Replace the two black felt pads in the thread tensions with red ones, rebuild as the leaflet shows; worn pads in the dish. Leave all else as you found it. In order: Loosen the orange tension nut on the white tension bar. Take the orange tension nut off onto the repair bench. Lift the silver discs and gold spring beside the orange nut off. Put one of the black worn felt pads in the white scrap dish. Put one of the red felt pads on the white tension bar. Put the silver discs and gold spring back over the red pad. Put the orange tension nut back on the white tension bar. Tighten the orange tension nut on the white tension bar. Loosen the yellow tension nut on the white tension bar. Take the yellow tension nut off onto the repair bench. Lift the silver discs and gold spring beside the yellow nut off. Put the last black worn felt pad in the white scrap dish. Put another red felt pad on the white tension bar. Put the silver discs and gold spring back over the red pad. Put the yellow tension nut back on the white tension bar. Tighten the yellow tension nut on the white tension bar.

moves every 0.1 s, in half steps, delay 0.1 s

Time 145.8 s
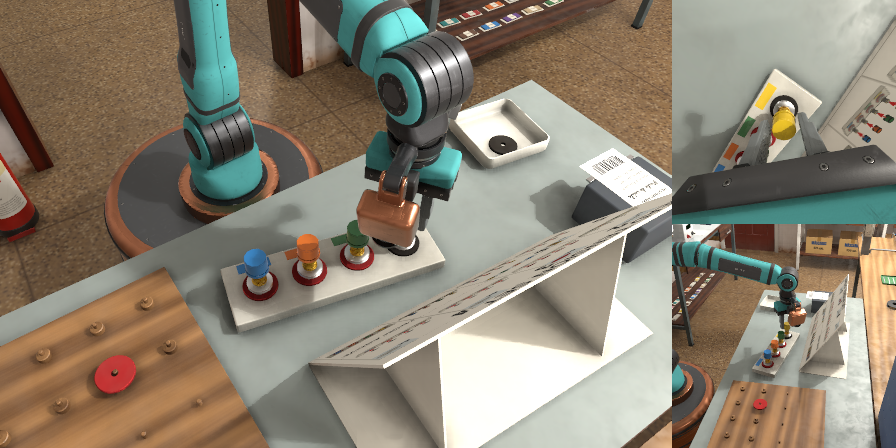C549 R519649379500600500588500452039

R500496502500658500500
R500498502500658500500
R500496502500658500500
R500498502500656500500
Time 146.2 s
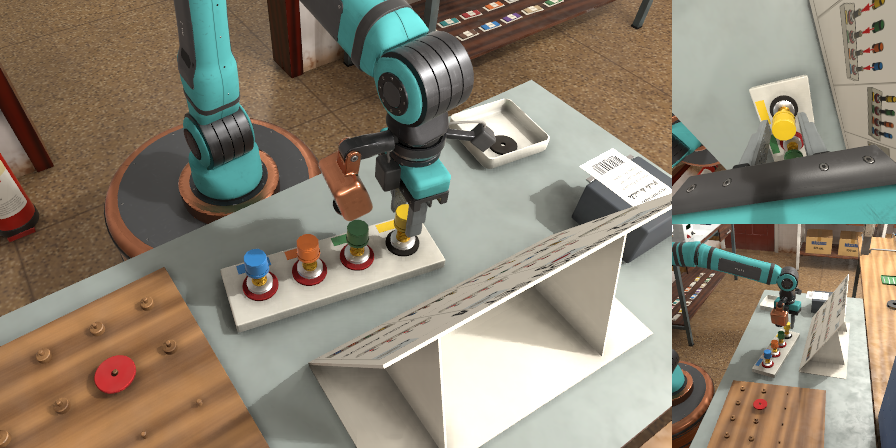C549 R519649379500600500514500401039

R500496502502656500500
R498498502502636500500
R498498502502594500500
R498498502
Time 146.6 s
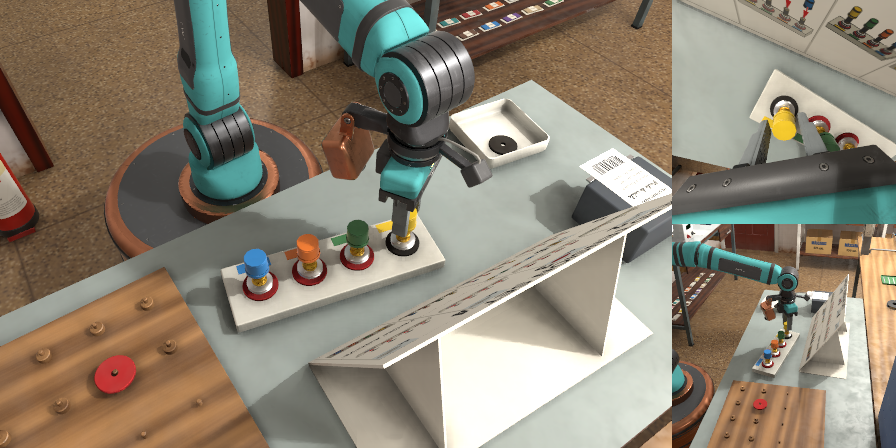C549 R519649379500600500449500414039

R500496502500520500500
R500496502
hold
hold
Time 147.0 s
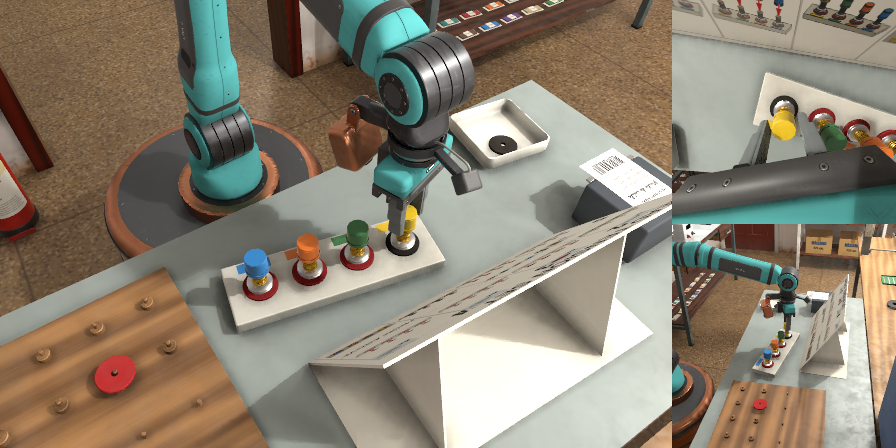C549 R519649378500600500437500422039

hold
R498498502500500500461
hold
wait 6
R500496502498478500500
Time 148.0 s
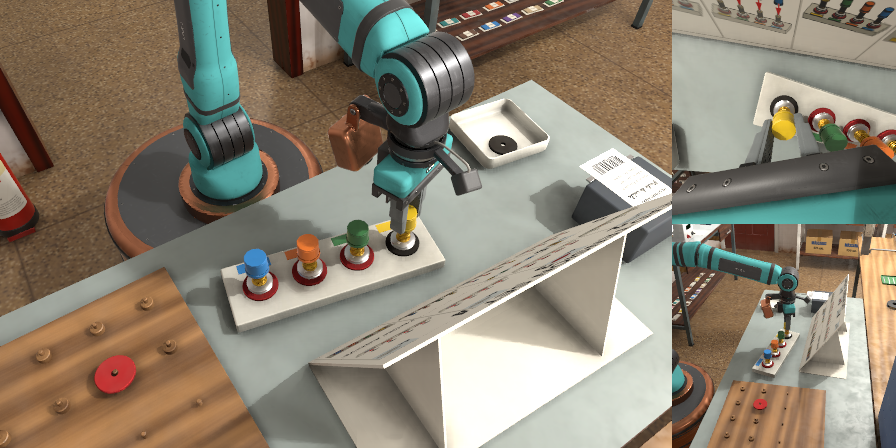C549 R519649379500600500437500422029

R500496502498436500500
R500496502498392500500
R498496502500362500500
R498496502498350500500
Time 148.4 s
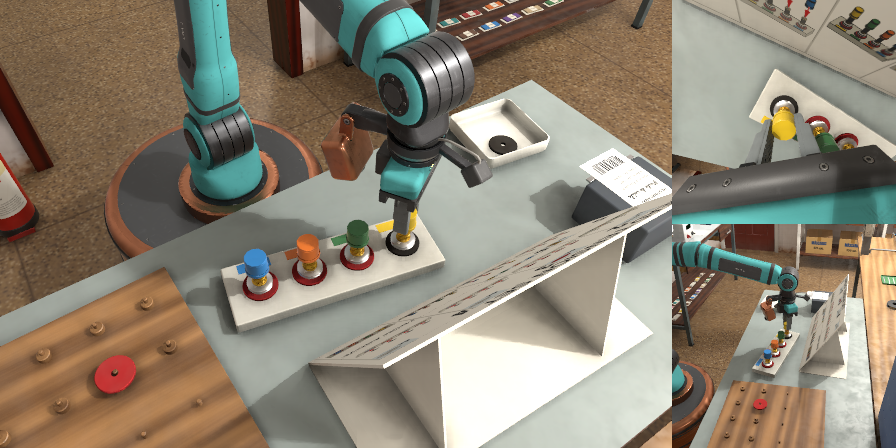C549 R519649379500600500475500403029

R500496502498344500500
R500496502498344500500
R500496502500342500500
R500496502500342500500
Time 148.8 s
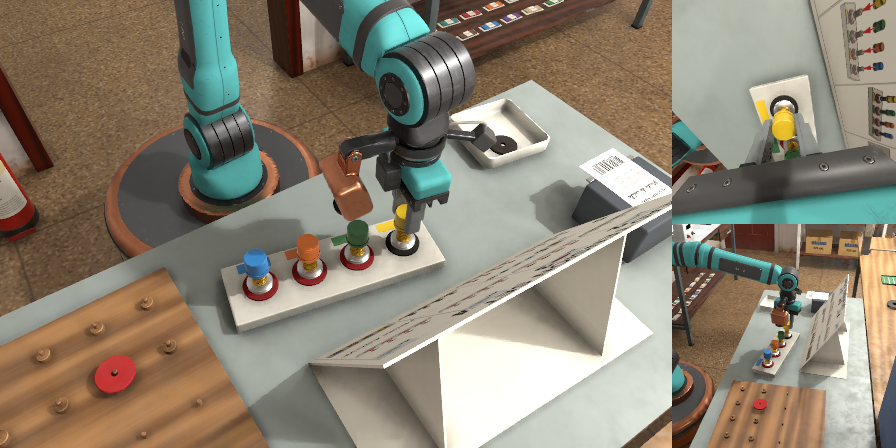C549 R519649379500600500553500415029

R500496502500342498500
R500496502500342498500
R500498502500342498500
R500498502500342498500
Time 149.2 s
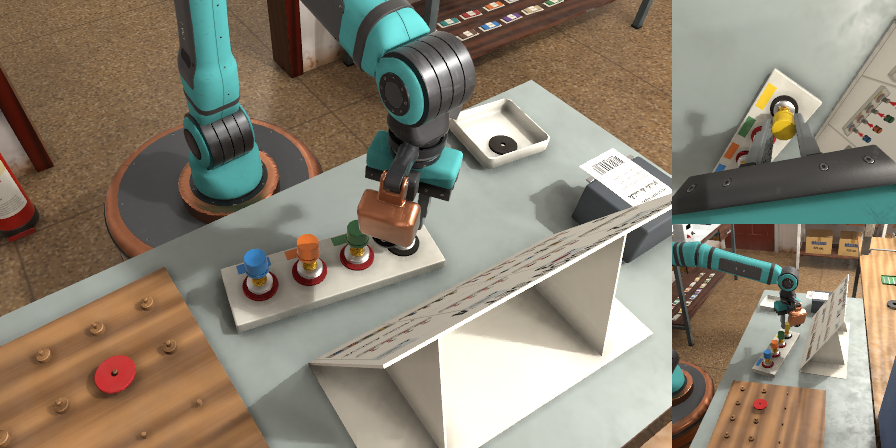C549 R519649379500600500598500481029

R500498502500342498500
R500498502500342498500
R500498502500342498500
R500498502500344498500
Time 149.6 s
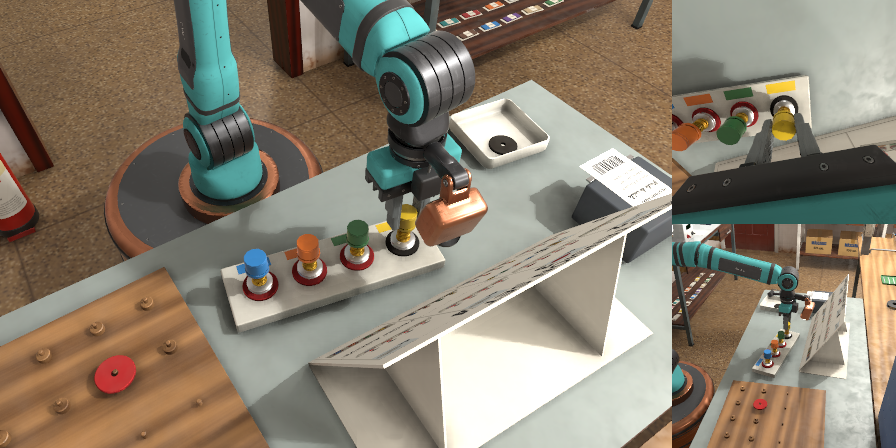C549 R519649379500600500586500551029

R500498502500344498500
R500498502500342500500
R500498502500342500500
R500498502500342500500
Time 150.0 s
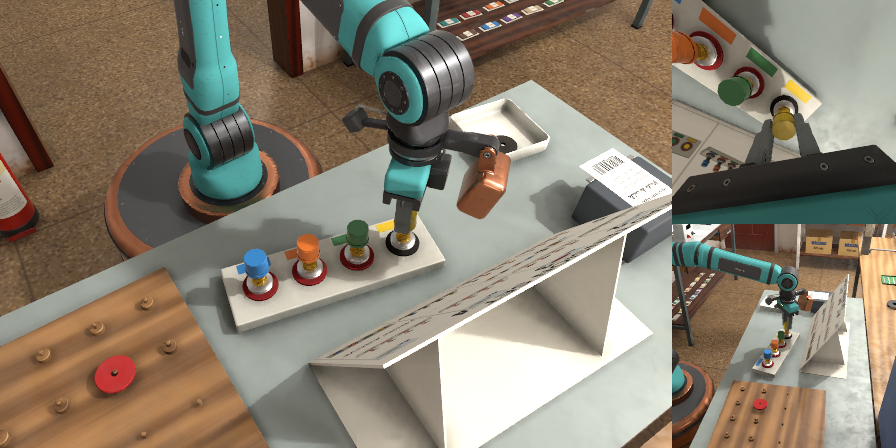C549 R519649379500600500512501599029

R500498502500342500500
R500496502500342500500
R500496502500342500500
R500496502500342500500
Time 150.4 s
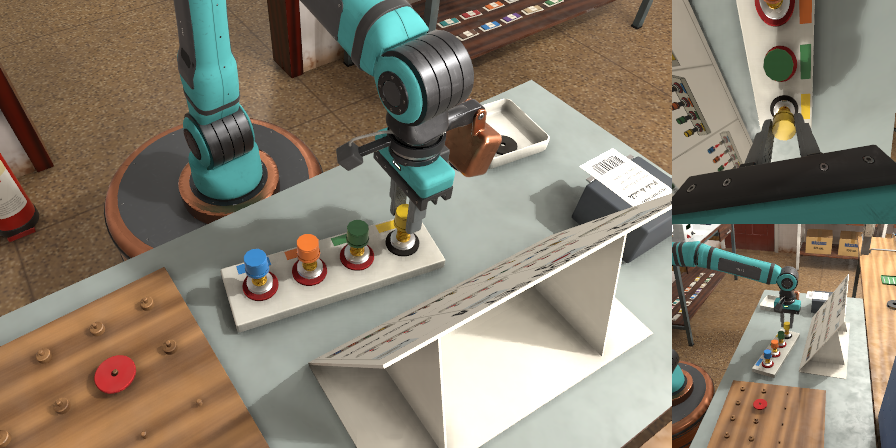C549 R519649379500600500435501576029

R500496502500342500500
R500496502500342500500
R500496502500342500500
R500496502500364500500
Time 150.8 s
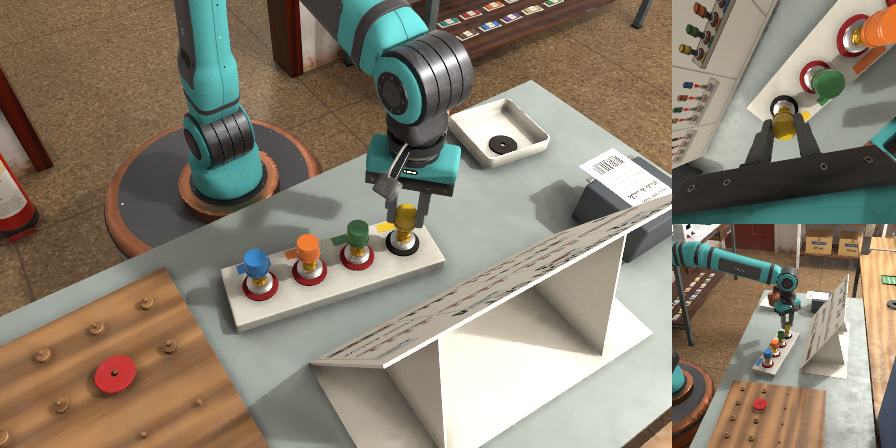C549 R519648379501600500400501504029

R500496502500406500500
hold
hold
hold
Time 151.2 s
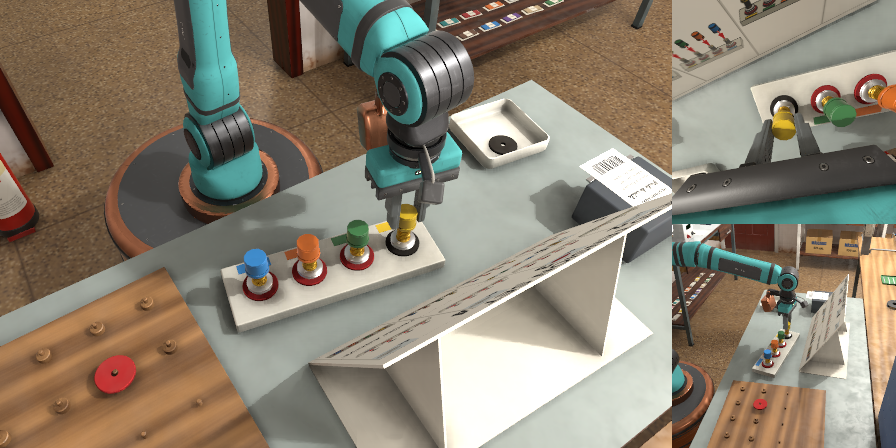C549 R519648379500600500407500464029

hold
hold
R500496502500500500515
R500496502500500500510
hold
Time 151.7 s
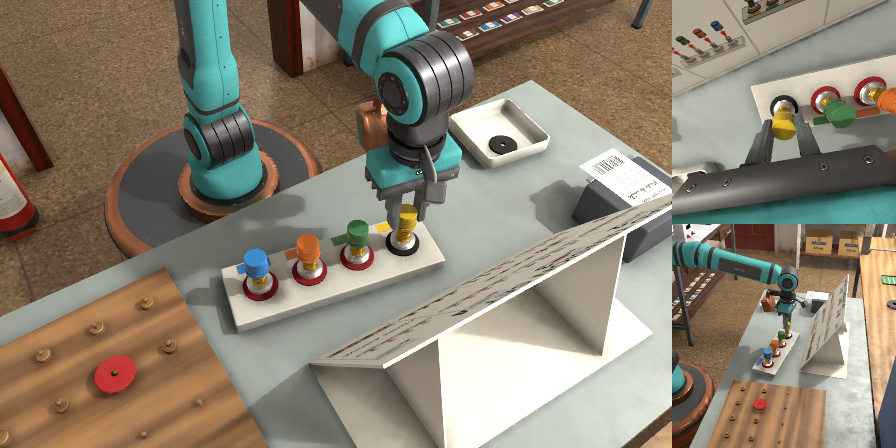C549 R519648379500600500407500464029

hold
R498498504500520500500
R498498504500560500500
R498498502500602500500
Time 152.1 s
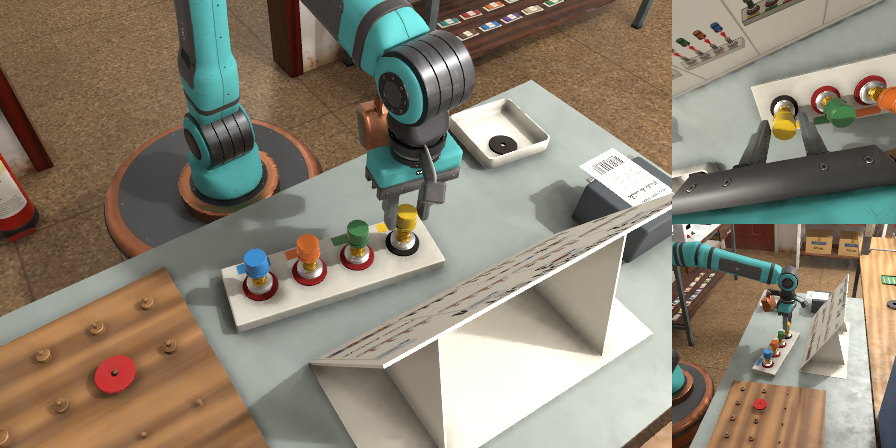C549 R519648379500600500404500472039

R500498502500632500500
R500498502500644500500
R500498502500648500500
R498498504500650500500
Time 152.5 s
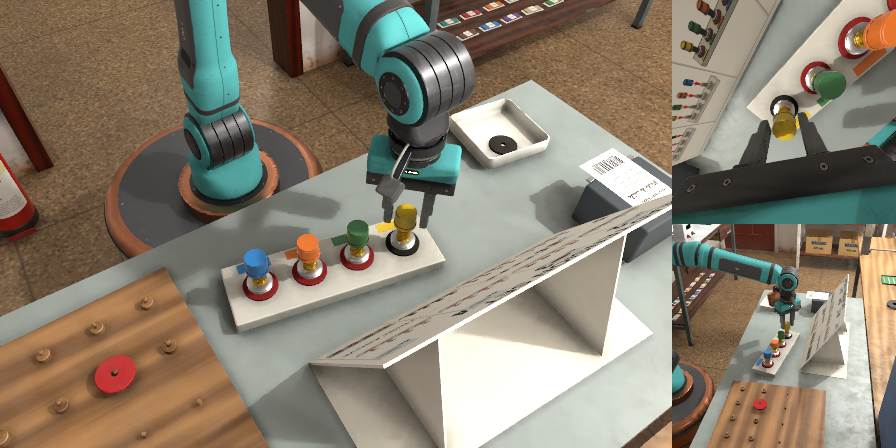C549 R519648379500600500405500531039

R498498504500650500500
R500498504500650500500
R500498502500650500500
R500498502500650500500
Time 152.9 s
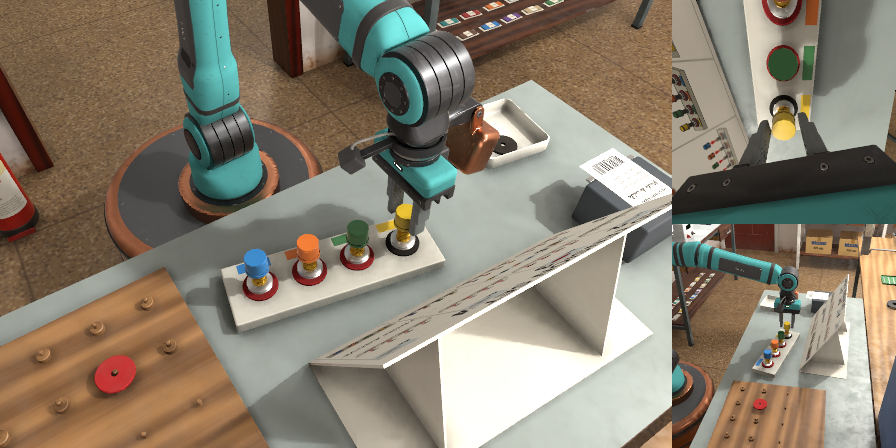C549 R519649379500600500463500593039

R500498502498650500500
R498498502498650500500
R498496502498650500500
R498496502500652500500
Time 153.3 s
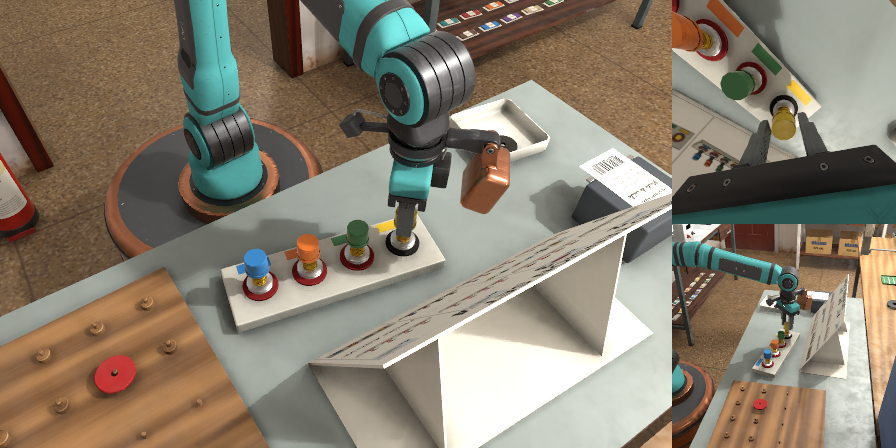C549 R519649379500600500531500595039

R500496502500652500500
R500498502500650500500
R500498502500650500500
R500498504498650500500
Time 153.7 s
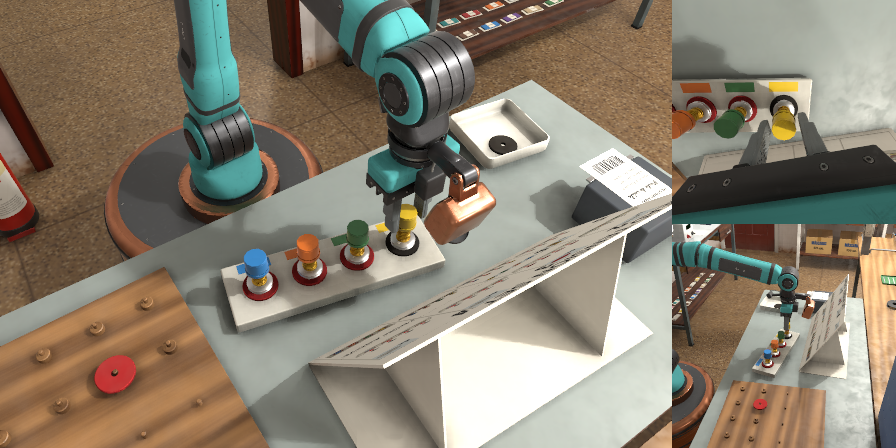C549 R519649379500600500589500545039

R500496504500650500500
R500496502500650500500
R498496502500650500500
R498498500500650500500
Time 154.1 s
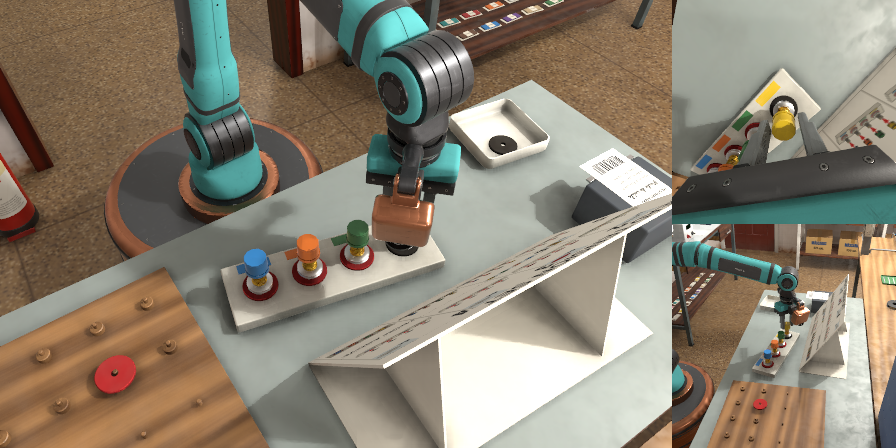C549 R519648379501600500592500460039

R498498502500650502500
R498498502500630500500
R500498502500590500500
R500496502500548500500
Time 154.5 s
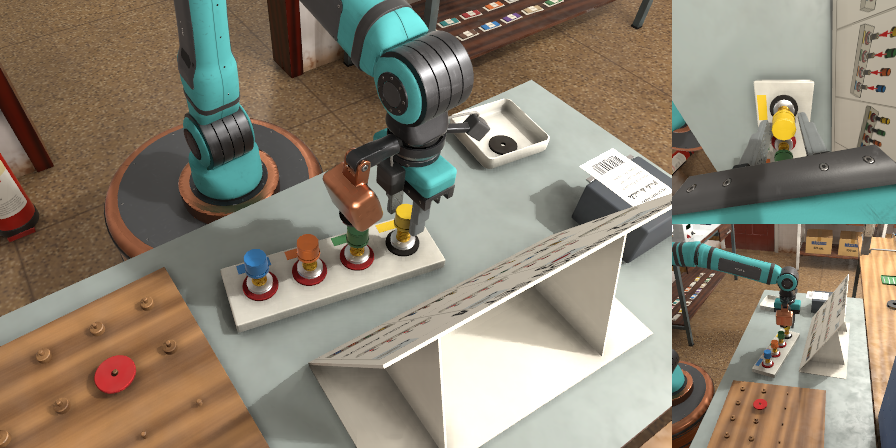C549 R519649379500600500544500410039

hold
hold
hold
hold
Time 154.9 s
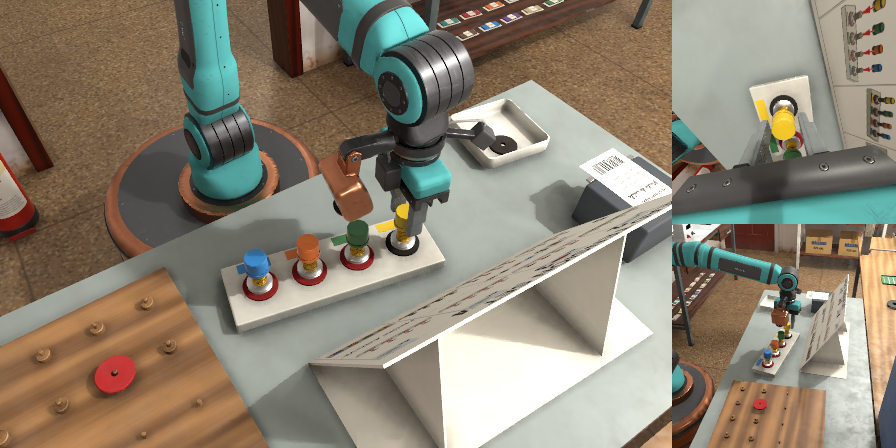C549 R519648379500600500536500407039

R498498502500500500461
hold
hold
R500498502
R500498502500480500500
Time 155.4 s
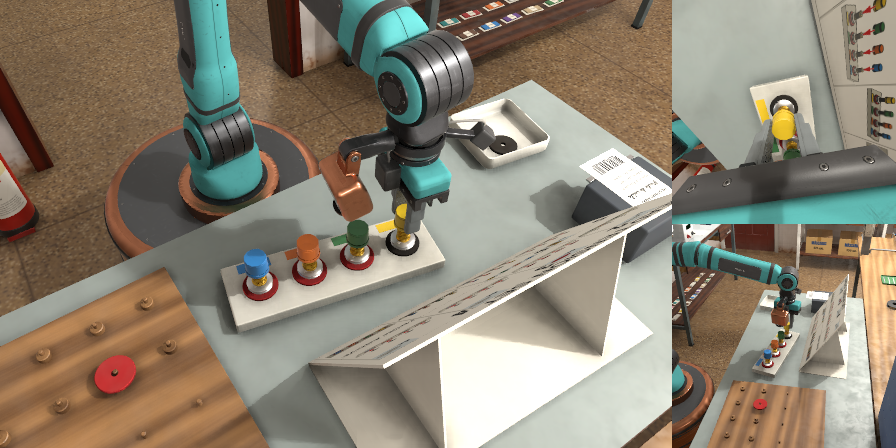C549 R519648379500600500536500407029

R500496502500440500500
R500496502500398500500
R500496502500370500500
R500494502500358500500
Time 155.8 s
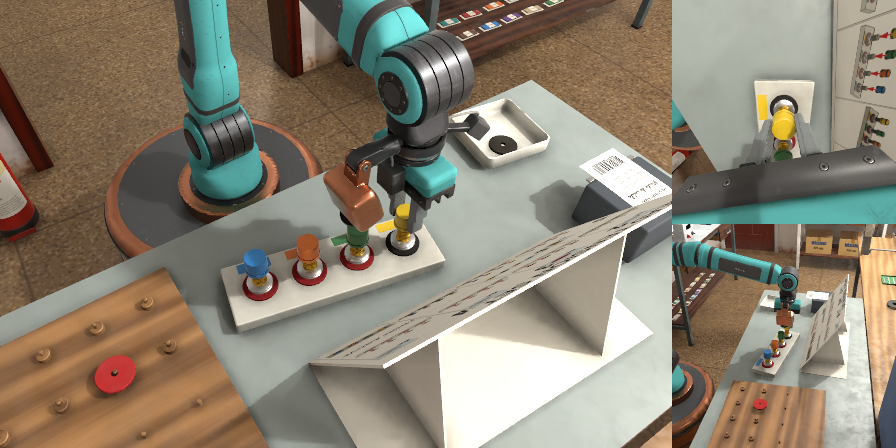C549 R519648379500600500570500428029

R500494502500354500500
R498492502500352500500
R498492502500350500500
R498490502500350500500
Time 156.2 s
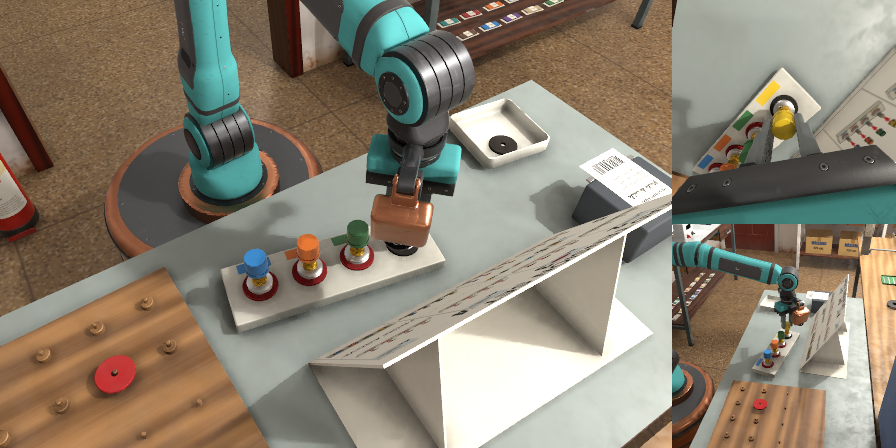C549 R519648379500600500599500487029

R500490502500350500500
R500490502500350500500
R500490502500350500500
R500492502500350500500
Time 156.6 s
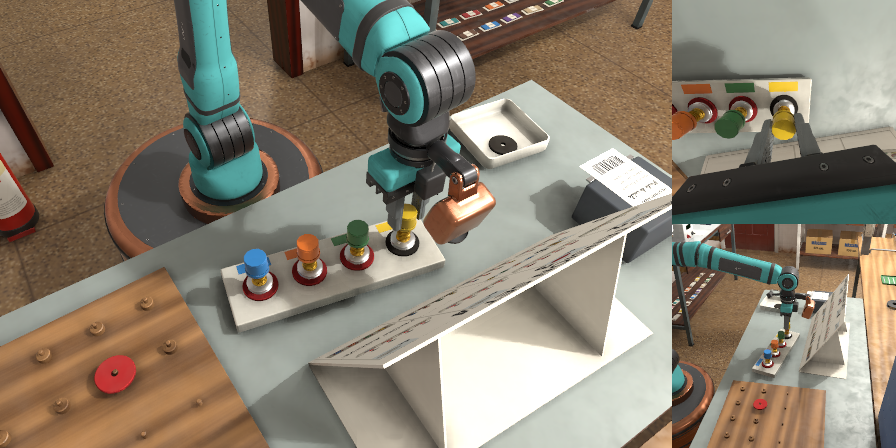C549 R519648379500600500573500568029

R500492502500350498500
R500492502500352498500
R500496502500352500500
R500498502500370500500
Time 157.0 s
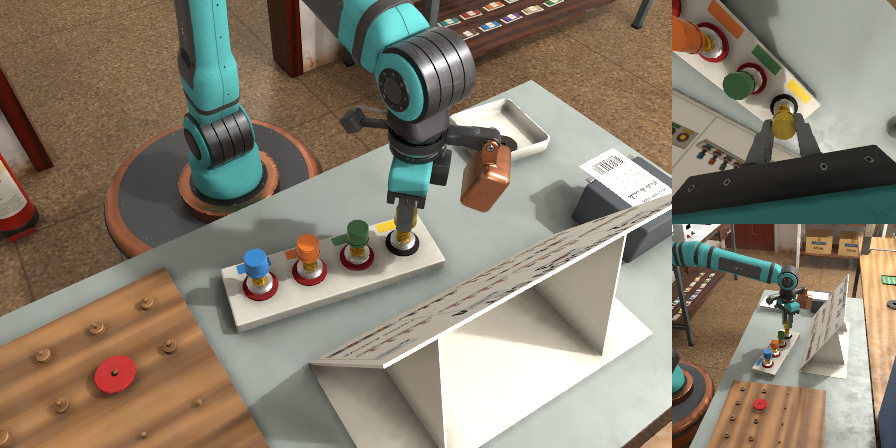C549 R519647379500600500504500600029

R500498502500410500500
hold
hold
hold
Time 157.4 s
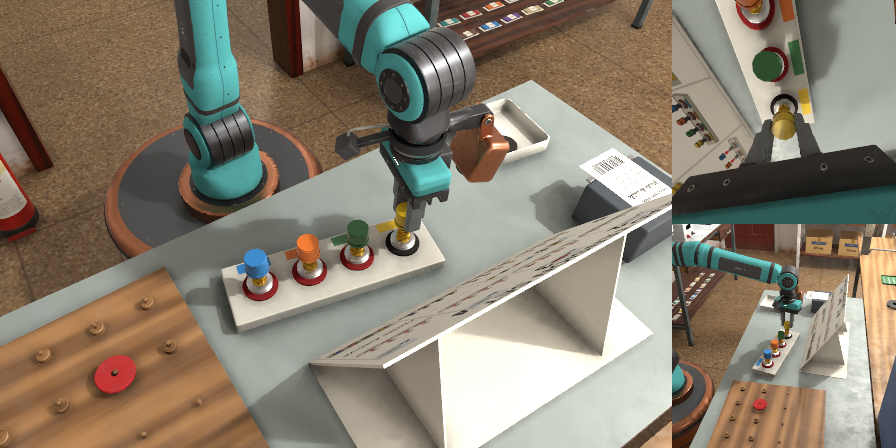C549 R519647379500600500467500594029

hold
hold
R498484502
R498472508
R495464534
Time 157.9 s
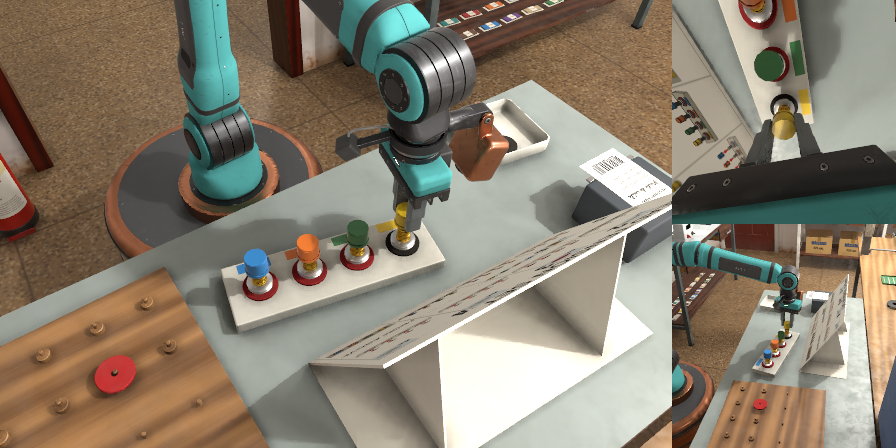C549 R519647379500600500466500594029

R492464566
R489474602
R488486624
R488514628
